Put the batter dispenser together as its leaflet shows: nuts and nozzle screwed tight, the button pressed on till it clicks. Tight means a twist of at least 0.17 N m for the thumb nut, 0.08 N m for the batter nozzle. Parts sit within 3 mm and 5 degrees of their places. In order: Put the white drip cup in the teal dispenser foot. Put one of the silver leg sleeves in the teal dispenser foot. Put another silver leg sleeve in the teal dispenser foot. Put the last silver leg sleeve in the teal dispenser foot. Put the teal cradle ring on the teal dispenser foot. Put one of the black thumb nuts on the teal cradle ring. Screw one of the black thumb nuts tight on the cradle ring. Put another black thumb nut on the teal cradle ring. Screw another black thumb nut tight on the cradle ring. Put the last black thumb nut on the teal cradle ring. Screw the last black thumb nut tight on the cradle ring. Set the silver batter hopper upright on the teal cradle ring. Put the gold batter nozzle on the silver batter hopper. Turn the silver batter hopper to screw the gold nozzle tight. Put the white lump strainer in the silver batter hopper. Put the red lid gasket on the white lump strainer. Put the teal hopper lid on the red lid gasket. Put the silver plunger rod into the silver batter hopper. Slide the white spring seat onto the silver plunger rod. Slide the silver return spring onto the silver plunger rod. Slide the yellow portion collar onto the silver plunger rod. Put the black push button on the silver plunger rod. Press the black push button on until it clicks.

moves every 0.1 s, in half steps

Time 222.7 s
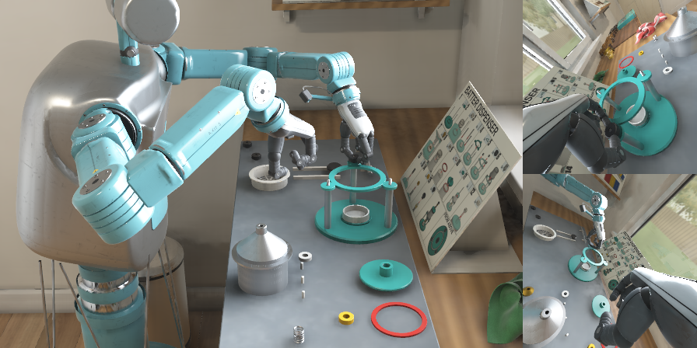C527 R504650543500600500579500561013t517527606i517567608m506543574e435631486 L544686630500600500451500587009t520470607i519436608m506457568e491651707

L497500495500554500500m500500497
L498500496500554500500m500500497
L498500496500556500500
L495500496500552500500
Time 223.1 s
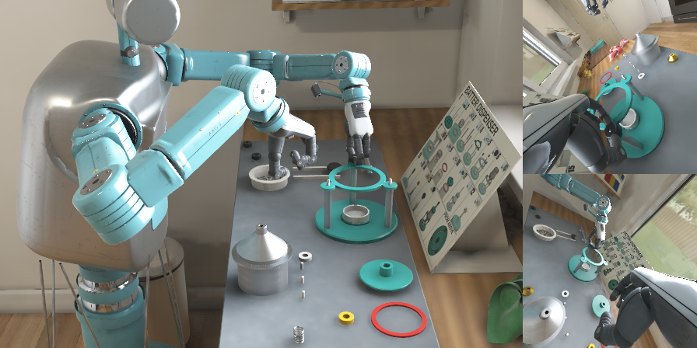C527 R504650543500600500579500561013t517527606i517567608m506543574e435631486 L544686630500600500487500599009t521470607i521436608m506457564e493651701

L496500497500534500500m500499499
hold
hold
hold
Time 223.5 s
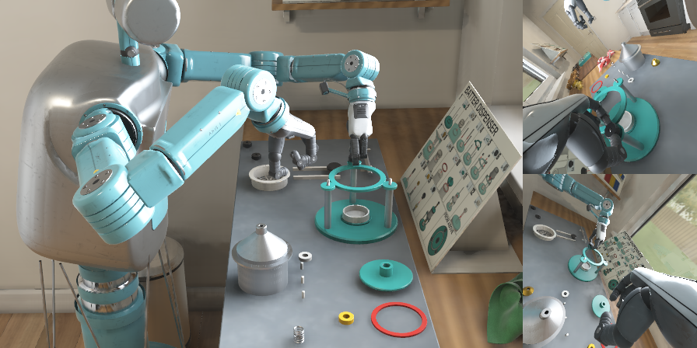C527 R504650543500600500579500561013t517527606i517567608m506543574e435631486 L544686630500600499502501600009t522470607i521436608m506456563e494651697

L496500500502498499500t499491496i500509496
L496500500503490501500t501500500i500501500
L496500502503456501500t500501500i500499500e488496538
L497500504501420502500t500502500i500498500
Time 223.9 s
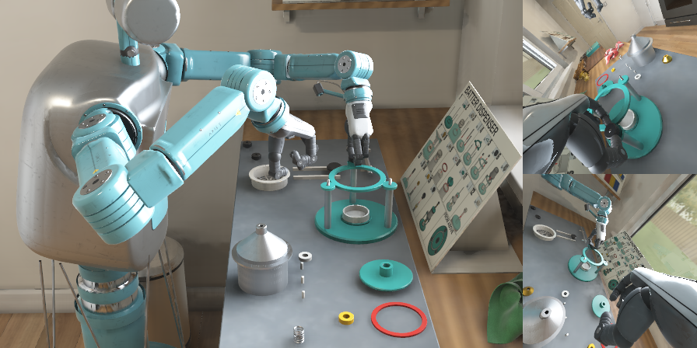C527 R504650543500600500579500561013t517527606i517567608m506543574e435631486 L544686630500600501480499598011t521471607i520435608m506456563e493651701

L497500504500402500500t500502501i500497500
L499502503499404498500t496496498i498502499m500501511
L500500500497440499500t497489495i499510495m500501509
L499498498497480499500t498483492i500516493m500500504
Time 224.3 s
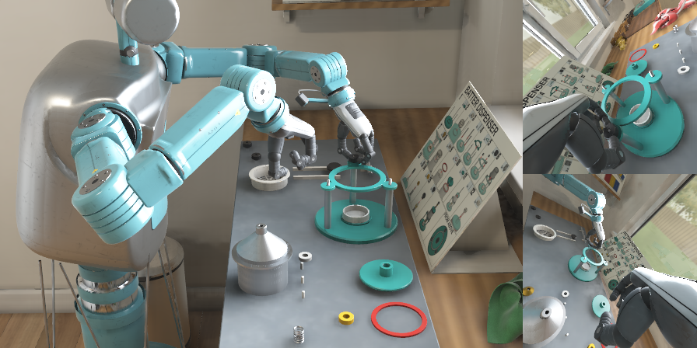C527 R504650543500600500579500561013t517527606i517567608m506543574e435631486 L544686630500600500433500574009t518471607i519436607m506457572e490650709

L500498500500502500500t501481491i502516492m500500497
L501498502500508500500t502483492i502514493
L503498501500524500500t502481491i503516492m500500497
L502498499500542500500t501485492i502513493m500500497
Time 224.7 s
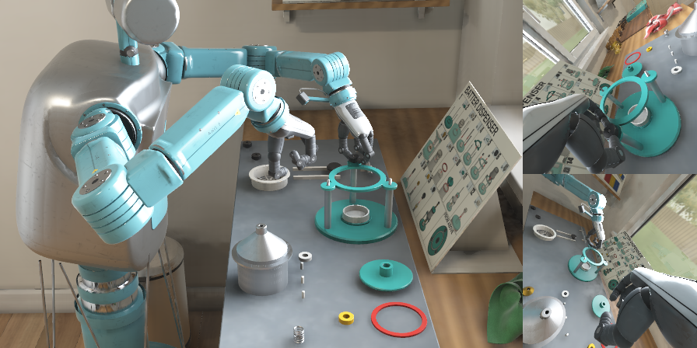C527 R504650543500600500579500561013t517527606i517567608m506543574e435631486 L544686630500600500442500582009t519470607i518436608m506457567e490650709

L504498498500552500500m500500497
L501498497500554500500t499486493m500500497
L500498496500556500500
L500498496500552500500t498488494i502511494
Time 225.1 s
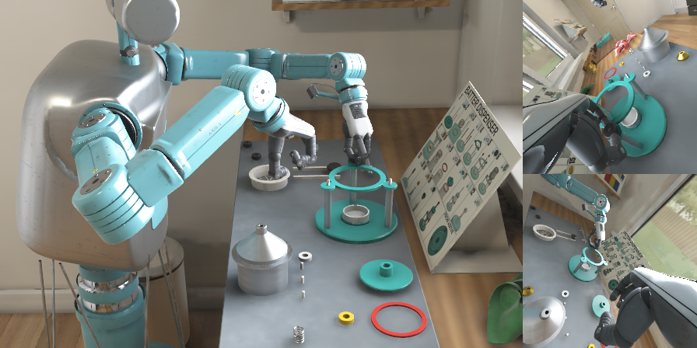C527 R504650543500600500579500561013t517527606i517567608m506543574e435631486 L544686630500600500478500597008t522469607i518436608m506457564e492651704

L500496496500532500500t499496498i501504498m500500501
L500496496500508500500t498501500i500499500
L499498498500476500500t498502500e496490518
L501500502501450502500t498502501i500498500
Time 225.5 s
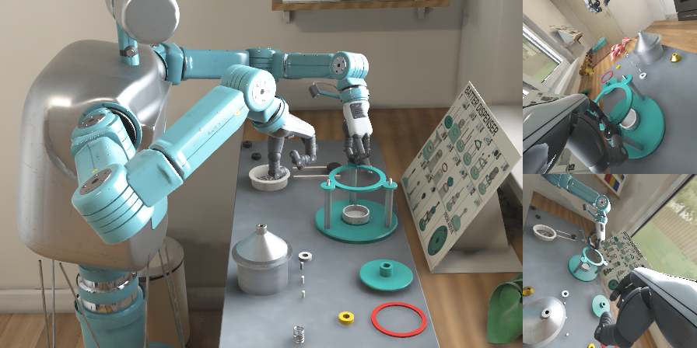C527 R504650543500600500579500561013t517527606i517567608m506543574e435631486 L544686630500600500474500597011t523472607i517435608m506457565e492650703

L502500504501438502500t498502500i500497500
L501500502500438500500t495498499i500502500m500500509
L498500501500460500500i500505500
L498498501500488500500t497498499
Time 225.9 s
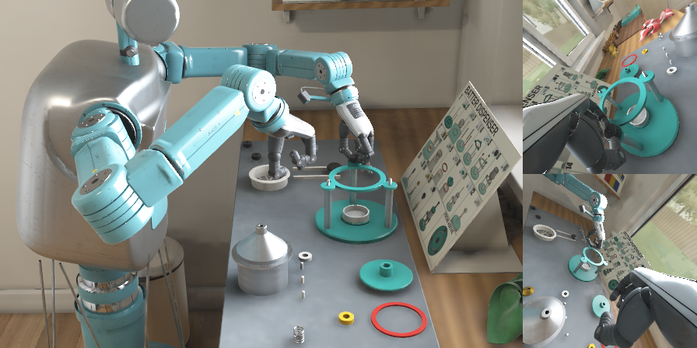C527 R504650543500600500579500561013t517527606i517567608m506543574e435631486 L544686630500600500443500582011t518472607i518436608m506457573e490649708

L500500500500504500500i500501500
L500500500500510500500t500493497i501505497m500500499
L500500500500526500500t501486494i502511494m500500497
L502500499500542500500t501481491i503516491
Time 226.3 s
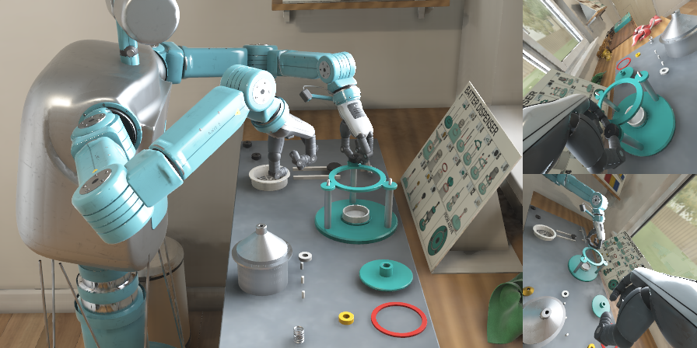C527 R504650543500600500579500561013t517527606i517567608m506543574e435631486 L544686630500600500454500589009t519471607i518436608m506457572e491649708

L501498497500552500500m500500497
L500500496500554500500m500500497
L498500496500556500500m500500497
L495500496500554500500i504517490m500500497
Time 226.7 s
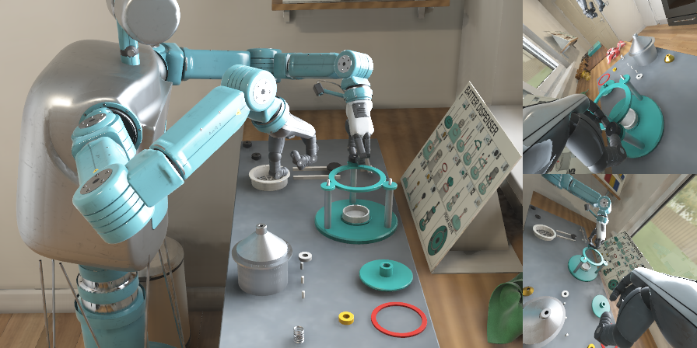C527 R504650543500600500579500561013t517527606i517567608m506543574e435631486 L545686630500600500491500600008t521469607i517436608m506457568e493650701

L493500495500536500500
L491500496501516502500m500500497
hold
Lm500500497
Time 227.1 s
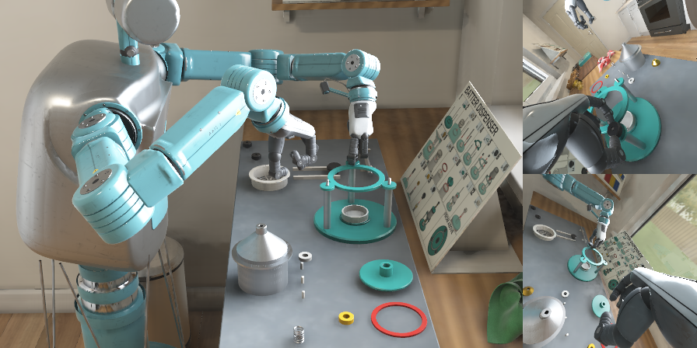C527 R504650543500600500579500561013t517527606i517567608m506543574e435631486 L545686629500600500502500600009t519471607i527437609m506457565e494650697

Lt500485493
Lt500494498i496507496m500499500
Lt500501500i500499500m500500502
Lt500501500
Lt501502500i502497500
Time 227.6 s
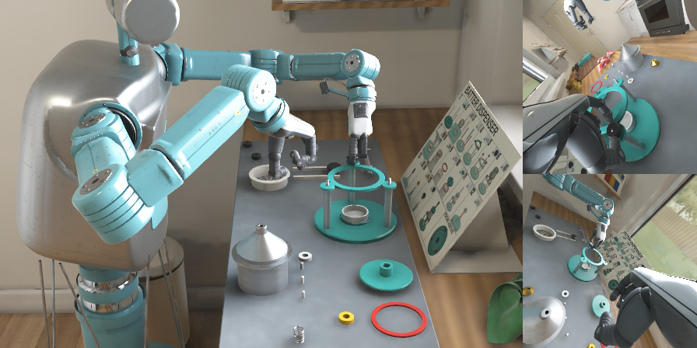C527 R504650543500600500579500561013t517527606i517567608m506543574e435631486 L544686630500600500502500600011t519472607i526436609m506457566e494650697

Lt500503500
Lt500505500i499494500m500500502
Lt498507499i495493500m500500505
Lt498504499i494495499m500500506
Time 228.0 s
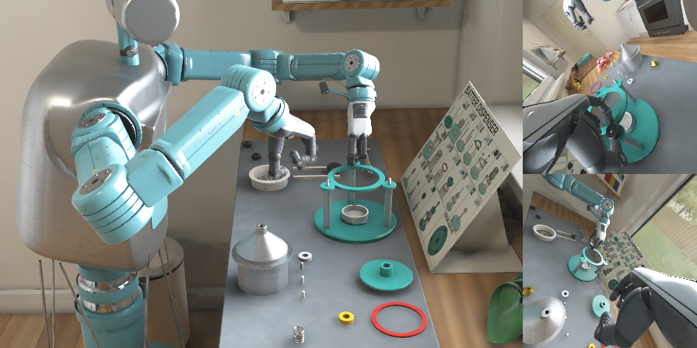C527 R504650543500600500579500561013t517527606i517567608m506543574e435631486 L544686629500600500503500600019t518477607i525430609m506457568e494650697

Li494498499m500500505
Lt499499500m500500504
L496500502500498500500t500499500i497500500
L493500504500490500500i497500500
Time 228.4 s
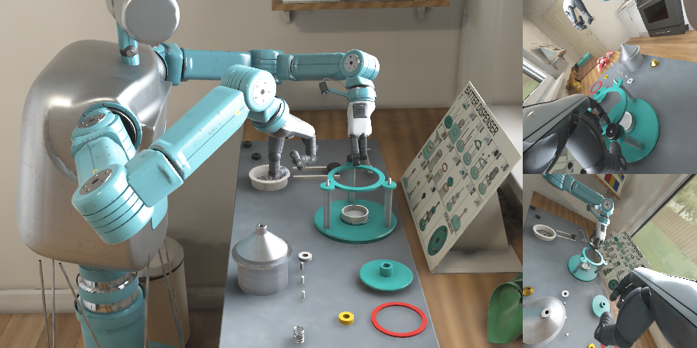C527 R504650543500600500579500561013t517527606i517567608m506543574e435631486 L544686629500600500502500600021t517478607i519428608m506457574e494650698

L496502505502456499500e487498545
L497502504502420499500
L496500502500404500500
L498498501497404499500t500498500i500502500
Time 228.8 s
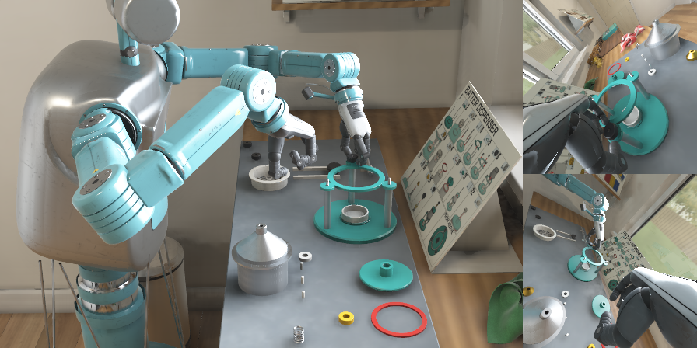C527 R504650543500600500579500561013t517527606i517567608m506543574e435631486 L543686630500600502455498590021t517478606i517428608m506457574e491649708

L500498500497436499500t501495500i501505500
Li501505500
L500500500498500501500i500505500
L499500498500508500500t500498500i500505500
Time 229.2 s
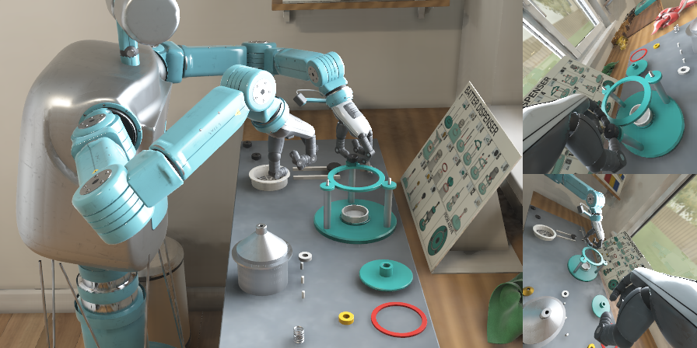C527 R504650543500600500579500561013t517527606i517567608m506543574e435631486 L543686630500600500433500574014t518474607i517433608m506457574e490648710

Li501505500
Lt500498500i500501500
Lt500497498i501504497m500500499
Lt501491496i502510495m500500497
Lt501485493i503516491
